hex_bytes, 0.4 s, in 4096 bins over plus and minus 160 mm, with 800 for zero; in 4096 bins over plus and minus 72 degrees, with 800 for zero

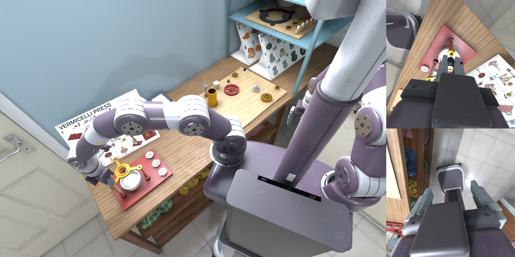R 398 767 566, 0 100 0, 90 0 -43, 94. L -440 765 334, 0 100 0, -91 0 42, 17. Base. Camera 948, -9 79 60, 99 12 0

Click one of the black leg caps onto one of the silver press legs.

80080080080080080000081080981A800800800EB6800800800
